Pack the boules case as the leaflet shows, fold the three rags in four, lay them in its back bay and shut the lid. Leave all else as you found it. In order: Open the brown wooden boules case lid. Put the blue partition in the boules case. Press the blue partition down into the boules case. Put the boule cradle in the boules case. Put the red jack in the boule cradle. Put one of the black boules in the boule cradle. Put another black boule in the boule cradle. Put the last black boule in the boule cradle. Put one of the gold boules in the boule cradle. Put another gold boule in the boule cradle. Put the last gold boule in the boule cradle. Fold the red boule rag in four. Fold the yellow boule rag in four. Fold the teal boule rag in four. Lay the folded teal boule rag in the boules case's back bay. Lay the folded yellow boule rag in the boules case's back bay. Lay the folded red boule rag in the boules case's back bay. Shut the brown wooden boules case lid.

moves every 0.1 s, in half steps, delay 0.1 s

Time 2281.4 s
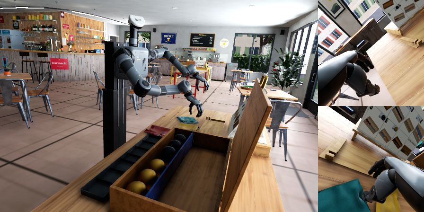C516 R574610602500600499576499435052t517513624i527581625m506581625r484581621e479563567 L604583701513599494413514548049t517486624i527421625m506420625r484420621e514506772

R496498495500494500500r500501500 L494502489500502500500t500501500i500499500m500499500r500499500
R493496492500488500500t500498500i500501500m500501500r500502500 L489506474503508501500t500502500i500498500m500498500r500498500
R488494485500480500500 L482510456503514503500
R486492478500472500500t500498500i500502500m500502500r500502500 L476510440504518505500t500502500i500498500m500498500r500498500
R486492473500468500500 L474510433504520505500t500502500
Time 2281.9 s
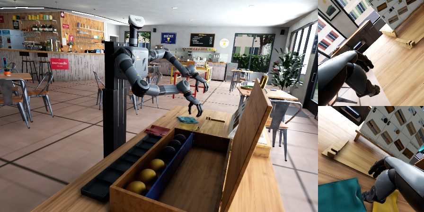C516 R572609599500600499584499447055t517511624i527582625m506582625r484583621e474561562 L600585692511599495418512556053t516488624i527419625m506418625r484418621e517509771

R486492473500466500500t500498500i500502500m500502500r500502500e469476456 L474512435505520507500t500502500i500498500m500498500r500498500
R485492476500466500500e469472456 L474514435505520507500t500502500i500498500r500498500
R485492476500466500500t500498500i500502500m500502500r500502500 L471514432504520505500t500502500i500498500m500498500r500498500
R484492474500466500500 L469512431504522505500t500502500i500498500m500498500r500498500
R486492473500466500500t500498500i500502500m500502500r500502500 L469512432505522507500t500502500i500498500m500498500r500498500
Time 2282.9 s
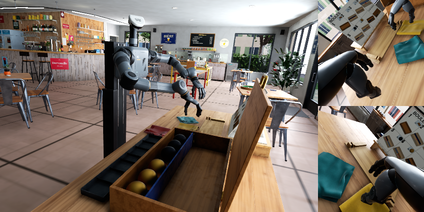C516 R565606586502600499600498507063t517507624i527587625m506587625r484587621e460547544 L583593658501600499443501582063t517493624i527413625m506413625r484413621e532524759

R489502483501466502500i500502500r500502500 L472516451500516500500t500502500m500499500
R489502483501466502500t500499500 L473516448500516500500i500499500m500499500r500499500
R489504483500468500500t500498500m500501500r500502500 L471516444500516500500t500502500i500499500m500498500r500499500
R489504481500468500500 L472516446500516500500i500499500m500499500r500499500
R489500481501468502500i500501500m500502500 L471518449498516501500i500498500m500499500r500498500
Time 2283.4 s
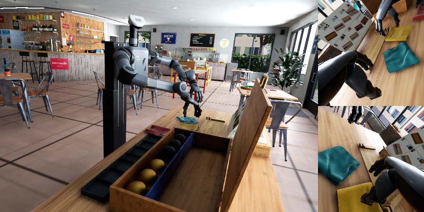C516 R562607582502600499593499537067t516505624i527588625m506588625r484589621e458539541 L575597644500600500456500590067t517495624i527412625m506411625r484411621e537531751

R489500483501468502500r500501500 L471520449498516501500t500501500i500499500m500499500
R490500484500466500500t500499500i500502500 L473518450500516500500t500502500i500498500m500498500
R490500484500466500500m500501500r500501500 L475516449499516498500i500499500
R489502483500468500500t500498500m500501500r500502500 L476518451499516498500i500499500r500499500
R492504484500468500500 L472522453500514500500e514514463
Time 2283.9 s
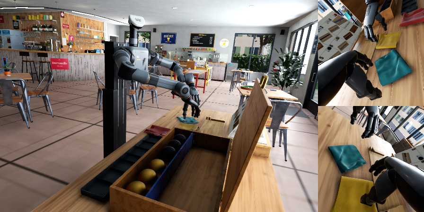C516 R560607578502600500577499564070t516504624i528590625m506590625r484590621e459534539 L568602631501600499470501595071t517497624i528410625m506409625r484410621e541538741

R493506486500468500500 L476522458500514500500
R494510489500470500500 L481522464500512500500
R495512491500470500500 L485524469498508501500
R495514493501472502500 L487524471498506501500
R497512492501474502500 L486524473500508500500
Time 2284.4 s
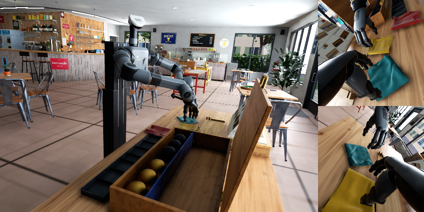C516 R558610575502600501556499583071t516503624i528590625m506591625r483591621e462537541 L563609621500600499479501598071t517497624i528410625m506409625r483409621e544542732

R497510492498478501500 L489520476
R498508494498482501500e515500505 L491516482500504500500
R499506496500488500500 L493512488500504500500
R499504498500492500500 L497506491
L499502496
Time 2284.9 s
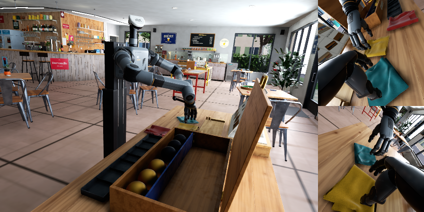C516 R557612574502600500543499590071t516503624i528590625m506591625r483591621e466538543 L561613617500600500484500599071t517497624i528410625m506409625r483409621e544545728

hold
R499500498500500500500
L500500500
hold
hold
L500506500
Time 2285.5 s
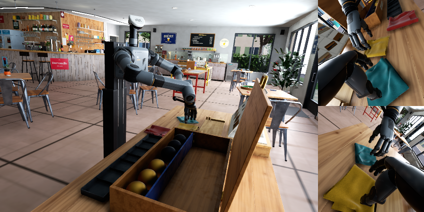C516 R557612573502600500543499590071t516503624i528590625m506591625r483591621e466538543 L561613617500600499484501599071t517497624i528410625m506409625r483409621e544545728

L500514500
L498520501
L497524499500498500500
L499524498
L500524500500498500500
